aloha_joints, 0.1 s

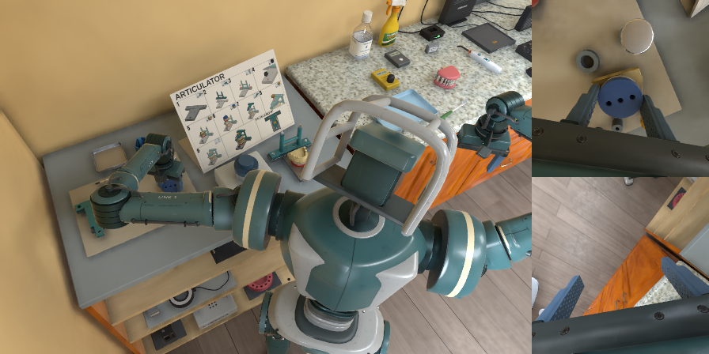R joints -23 128 32 114 -56 80 -140, 384 -290 288, 0 0 -100, 0 100 0, 110. L joints 81 108 -102 104 -93 70 -5, 249 571 56, 0 1 -100, -2 -100 -1, 58. Torso joints 466. Base. Camera -407 80 1119, 58 15 -80, 25 -97 1
[1.420, 1.892, -1.782, 1.819, -1.621, 1.217, -0.084, 0.53, -0.401, 2.239, 0.567, 1.994, -0.985, 1.389, -2.451, 1.00, 0.466, 0.000, 0.000, 0.000]

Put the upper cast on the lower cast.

[1.420, 1.892, -1.781, 1.820, -1.620, 1.218, -0.085, 0.44, -0.401, 2.239, 0.567, 1.994, -0.985, 1.389, -2.451, 1.00, 0.466, 0.000, 0.000, 0.000]
